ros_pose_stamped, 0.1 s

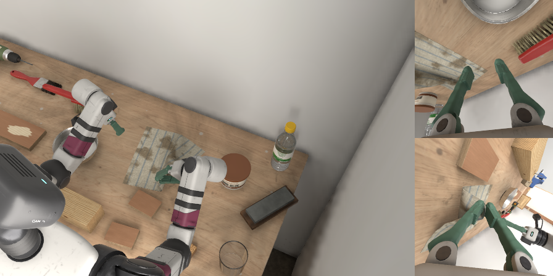R 462 -34 80, -9 76 -65, -18 63 76, 2. L 557 191 107, 26 -8 -96, 40 92 3, 44. Camera -79 -420 1213, 53 23 -81, 42 -91 2
right_pose: {position: {x: 0.4624, y: -0.0340, z: 0.0797}, orientation: {x: 0.102, y: -0.902, z: -0.419, w: 0.001}}
right_gripper: {position: 0.0021}
left_pose: {position: {x: 0.5567, y: 0.1912, z: 0.1067}, orientation: {x: 0.202, y: 0.970, z: -0.015, w: 0.135}}
left_gripper: {position: 0.0440}

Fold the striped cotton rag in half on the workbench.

right_pose: {position: {x: 0.4535, y: 0.0053, z: 0.0747}, orientation: {x: 0.099, y: -0.895, z: -0.431, w: 0.066}}
right_gripper: {position: 0.0001}
left_pose: {position: {x: 0.5568, y: 0.1919, z: 0.1064}, orientation: {x: 0.202, y: 0.970, z: -0.015, w: 0.135}}
